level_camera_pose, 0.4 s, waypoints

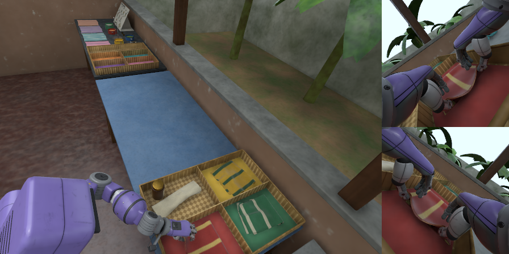R 146 981 265, 24 95 22, 70 -33 64, 21, tips 15 29 124, 21 65 125, 4 65 125, -13 65 121. L 91 981 367, 33 94 4, -94 33 -12, 21, tips 15 -29 125, 21 -65 125, 4 -65 126, -13 -65 121. Base. Camera 1025, 7 66 75, 99 -11 0
R536745316524595522570467564021t500500500i500500500m500500500r500500500 L523745342533594504406533488021t500500500i500500500m500500500r500500500 B500500500

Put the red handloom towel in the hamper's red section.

R534744315523595521571469564027t500497500i500503500m500503500r500502500 L520744340530595504405531488026t500503500i500497500m500497500r500498500
